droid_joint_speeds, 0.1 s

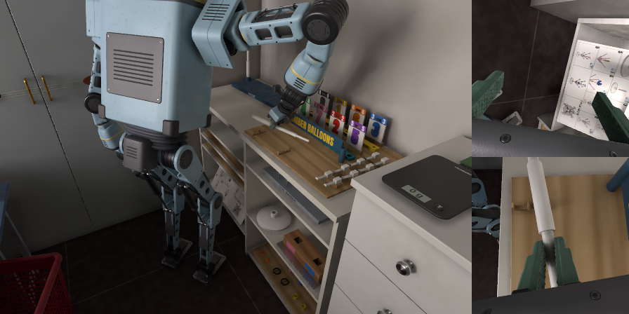R joints 52 112 -100 137 93 -5 -67, 176 -377 856, 32 44 -84, 90 -41 14, 13. L joints 1 26 -47 46 -138 -21 -114, 132 298 442, 55 -22 -80, 66 -48 58, 110. Torso joints 474. Base. Camera -876 -774 1435, 73 40 -55, 47 -88 -3

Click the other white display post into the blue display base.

[0.30, -0.02, 0.41, 0.04, -1.11, -0.60, 0.83, 1.00, 0.00, 0.00, 0.00, 0.00, 0.00, 0.00, 0.00, 0.00, 0.000, 0.000, 0.000, 0.00]
